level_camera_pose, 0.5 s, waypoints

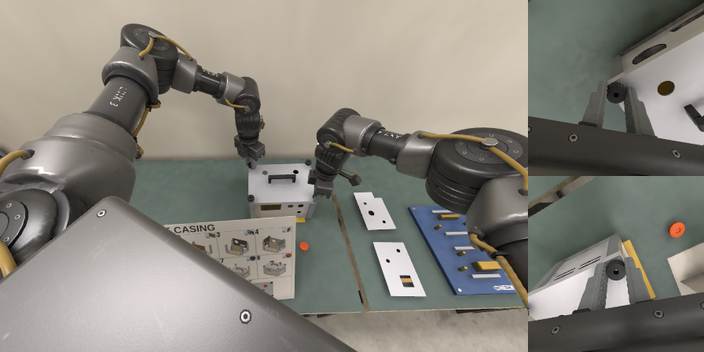R 182 578 375, 0 100 0, -19 0 -98, 23. L -52 578 522, 0 100 0, 74 0 -67, 23. Base. Camera 733, 0 78 63, 100 0 0
R545644344500600500481500402023 L487644380500600500574500433023 B500500500

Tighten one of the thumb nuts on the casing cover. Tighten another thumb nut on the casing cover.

R545644344500600500479500402038 L487645380499600500529500404013
